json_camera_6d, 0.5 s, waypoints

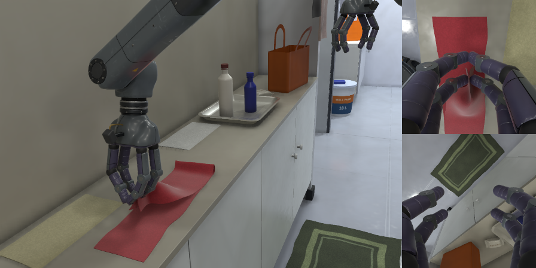R 559 -322 1280, 7 93 36, -95 17 -26, 79, tips 22 -49 176, 22 49 176, -22 49 176, -22 -49 176. L -151 131 780, -4 99 17, -90 -11 42, 0, tips 22 5 177, 22 -8 178, -22 -8 176, -22 11 176. Camera 1320, -7 -93 -36
{"right": {"position": [0.559, -0.322, 1.280], "rotation": [0.307, 0.323, -0.895, -0.949, 0.169, -0.265], "gripper": 0.079, "thumb": [0.022, -0.049, 0.176], "index": [0.022, 0.049, 0.176], "middle": [-0.022, 0.049, 0.176], "ring": [-0.022, -0.049, 0.176]}, "left": {"position": [-0.151, 0.131, 0.780], "rotation": [-0.433, 0.133, -0.891, -0.901, -0.105, 0.422], "gripper": 0.000, "thumb": [0.022, 0.005, 0.177], "index": [0.022, -0.008, 0.178], "middle": [-0.022, -0.008, 0.176], "ring": [-0.022, 0.011, 0.176]}}

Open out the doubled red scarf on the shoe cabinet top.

{"right": {"position": [0.558, -0.322, 1.280], "rotation": [0.307, 0.323, -0.895, -0.949, 0.169, -0.265], "gripper": 0.080, "thumb": [0.022, -0.050, 0.176], "index": [0.022, 0.050, 0.176], "middle": [-0.022, 0.050, 0.176], "ring": [-0.022, -0.050, 0.176]}, "left": {"position": [-0.101, 0.001, 0.848], "rotation": [-0.439, 0.066, -0.896, -0.896, -0.102, 0.432], "gripper": 0.000, "thumb": [0.022, -0.012, 0.169], "index": [0.022, 0.018, 0.164], "middle": [-0.022, 0.012, 0.166], "ring": [-0.022, -0.010, 0.166]}}
